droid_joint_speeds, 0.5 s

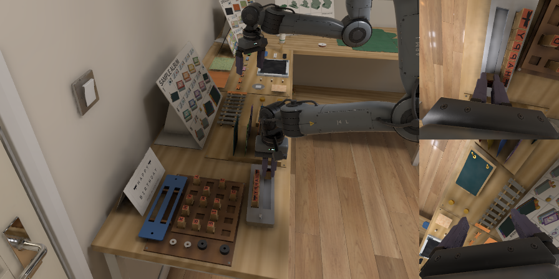R joints -15 4 -1 117 15 -102 32, 340 -272 210, 0 0 -100, 71 71 0, 94. L joints -22 16 -26 99 -14 -72 -44, 227 153 47, 0 0 -100, 100 4 0, 15. Torso joints 772. Base. Camera 238 953 735, 18 -79 -58, -98 -20 -2

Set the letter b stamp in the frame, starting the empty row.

[0.00, 0.00, 0.00, 0.00, 0.00, 0.00, 0.00, 0.00, 0.02, 0.01, -0.04, -0.03, 0.04, 0.01, 0.01, 1.00, 0.000, 0.000, 0.000, 0.000]
